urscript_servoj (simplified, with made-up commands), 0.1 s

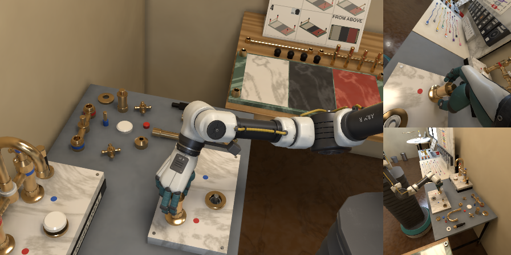R joints 3 35 103 62 -78 -48, 415 -315 99, 0 -1 -100, 57 82 -1, 49, tips 15 15 124, 24 79 126, 7 79 125, -10 40 66, -21 39 59. Torso joints 453. Base. Camera 504 299 938, -12 -72 -69, -99 9 8
servoj([0.0492, 0.6131, 1.7999, 1.0897, -1.3605, -0.8297])
rq_move(126)
set_thumb([0.015, 0.015, 0.124])
set_index([0.024, 0.079, 0.126])
set_middle([0.007, 0.079, 0.125])
set_ring([-0.010, 0.040, 0.066])
set_little([-0.021, 0.039, 0.059])
set_torso([0.453])
set_base([0.000, 0.000, 0.0000])

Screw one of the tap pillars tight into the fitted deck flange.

servoj([0.2397, 0.5546, 1.6010, 1.1947, -1.6878, -1.2827])
rq_move(125)
set_thumb([0.015, 0.014, 0.124])
set_ring([-0.010, 0.040, 0.065])
